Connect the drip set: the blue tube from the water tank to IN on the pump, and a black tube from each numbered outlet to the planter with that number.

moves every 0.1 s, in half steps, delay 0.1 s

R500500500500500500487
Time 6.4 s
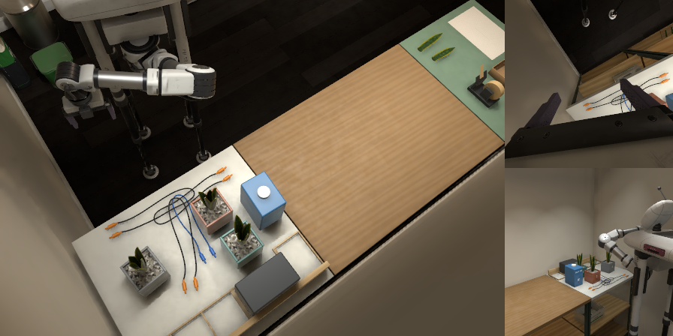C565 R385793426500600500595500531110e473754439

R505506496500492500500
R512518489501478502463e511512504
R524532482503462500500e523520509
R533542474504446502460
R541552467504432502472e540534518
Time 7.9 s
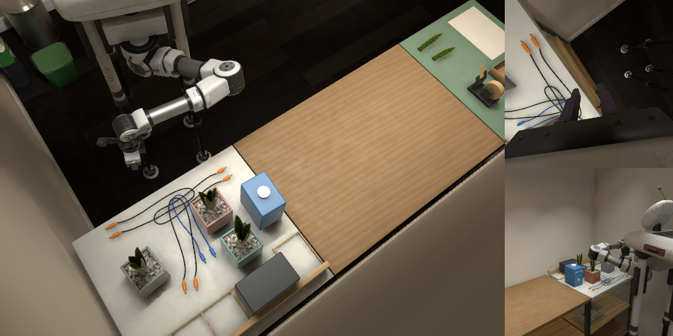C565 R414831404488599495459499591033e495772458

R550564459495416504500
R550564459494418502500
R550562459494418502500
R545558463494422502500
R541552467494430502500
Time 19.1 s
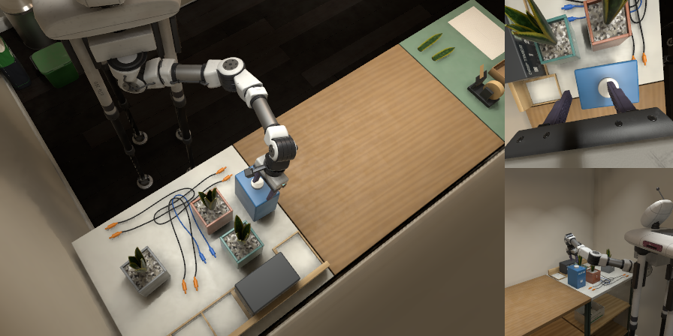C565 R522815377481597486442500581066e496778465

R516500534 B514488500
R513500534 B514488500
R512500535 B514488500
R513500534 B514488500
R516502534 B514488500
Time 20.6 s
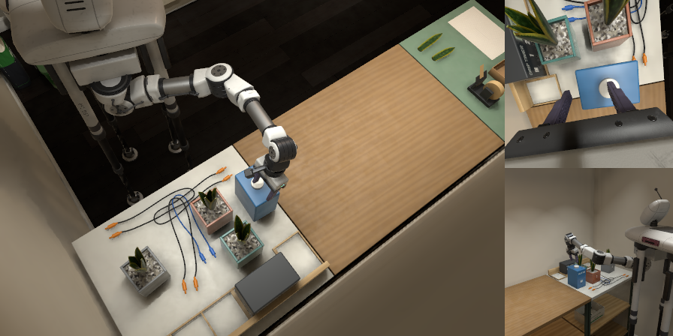C565 R522815376481597486442500581066e487779459

R507498520 B508493500
R507500518 B507494500
R507500515 B506494500
R506500513 B505495500
R504500510 B504496500
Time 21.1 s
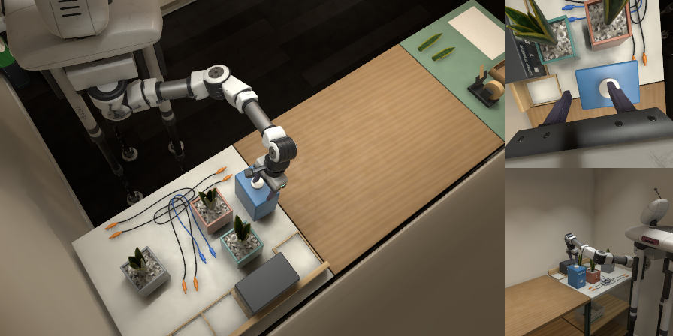C565 R522815376481597486442500581066e485779458

R502500509 B504497499
R502500506
R503500503 B502499500
hold
hold
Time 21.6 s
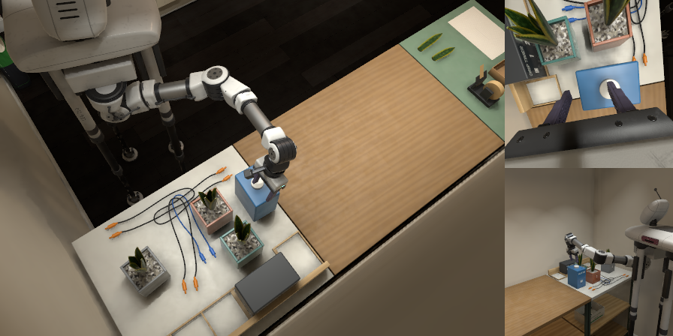C565 R522815376481597486442500581066e485780457

hold
R506500479495500504500
R512502455490500506504
R516508427484500512500
R522516412481502514500
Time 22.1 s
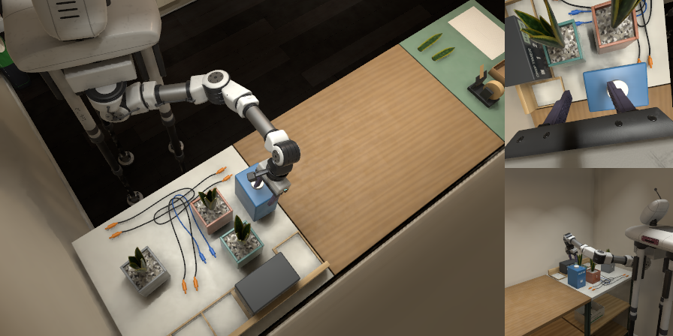C565 R524815368476595480442502581067e486782450

R519530404479502518500
R513546409482500519505
R503568431489500520500
R496584459496500517500
R489592481499500514500
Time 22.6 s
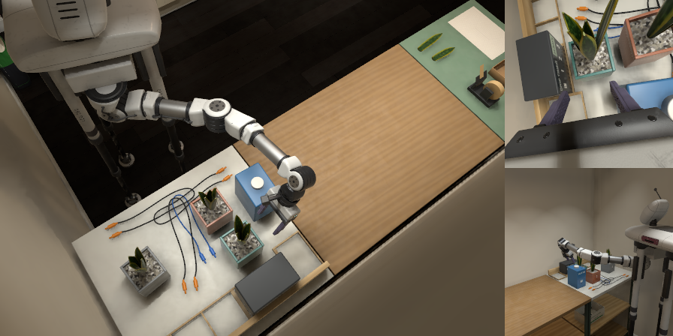C565 R526831349460586470442502582075e485792429

R486590491501498510503
R486582496502498509500
R487576501502498506500
R491564502501500504500
R494550502
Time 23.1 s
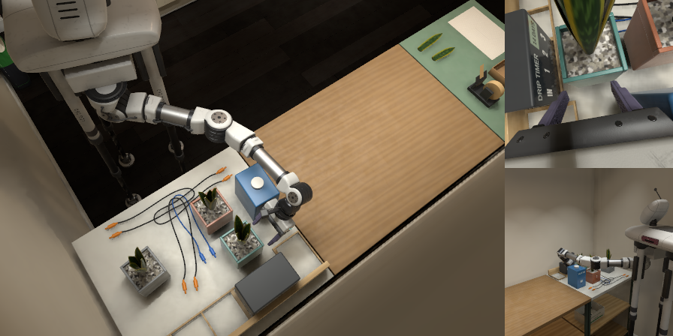C565 R523849348455584470441497581078e485803429

R496526501501500502500
R498510501
hold
hold
R490500495
R479500491
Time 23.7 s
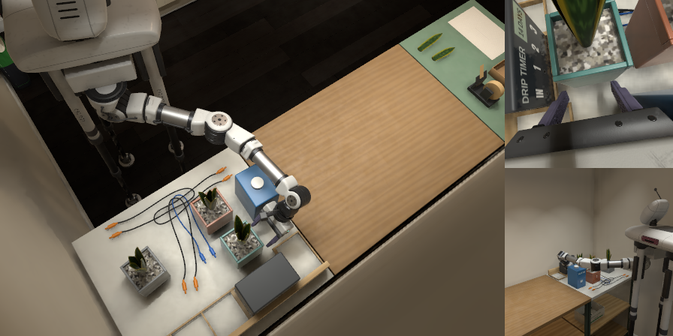C565 R522852348454584471441496581078e485805429

R478500484
R486500481
R487502469
R485502465
R486500462
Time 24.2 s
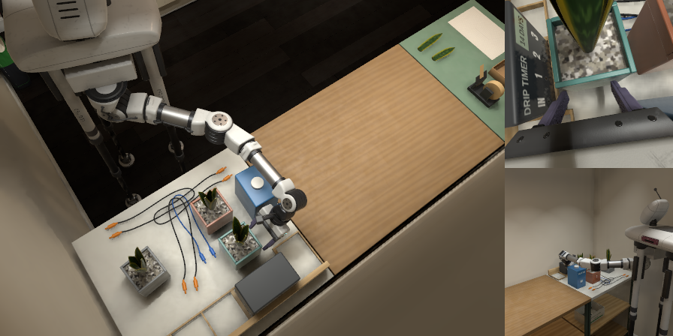C565 R519852344454584471442496581078e484805427

R486498462
R486500462498498501500
R483500462
R481500463
R480498467
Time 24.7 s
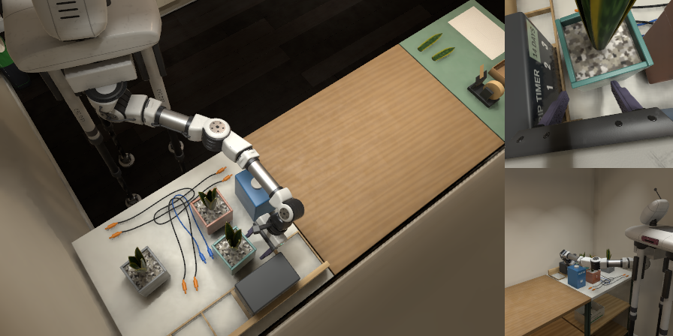C565 R516852336454584471442496581078e483805420

R484500479
R491500489
R496500495
hold
hold
R496486511498500501460
